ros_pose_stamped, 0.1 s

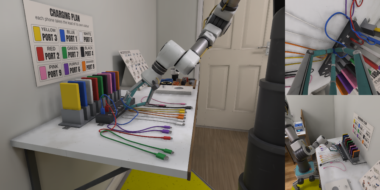R 512 -157 36, 63 0 -78, 78 0 63, 10, tips 0 -4 199, 10 11 199, -11 10 199. Base. Camera 214 562 286, 30 -92 -25, -95 -30 -2
pose: {position: {x: 0.5119, y: -0.1573, z: 0.0361}, orientation: {x: 0.668, y: 0.666, z: 0.236, w: 0.234}}
gripper: {position: 0.0098}
thumb: {thumb_x: 0.0000, thumb_y: -0.0041, thumb_z: 0.1989}
index: {index_x: 0.0103, index_y: 0.0107, index_z: 0.1994}
middle: {middle_x: -0.0107, middle_y: 0.0103, middle_z: 0.1993}
base: {forward: 0.0000, left: 0.0000, turn_left: 0.000}

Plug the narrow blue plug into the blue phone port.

pose: {position: {x: 0.5180, y: -0.1577, z: 0.0352}, orientation: {x: 0.662, y: 0.661, z: 0.251, w: 0.251}}
gripper: {position: 0.0000}
thumb: {thumb_x: 0.0000, thumb_y: -0.0040, thumb_z: 0.1988}
index: {index_x: 0.0046, index_y: 0.0108, index_z: 0.1984}
middle: {middle_x: -0.0051, middle_y: 0.0099, middle_z: 0.1979}
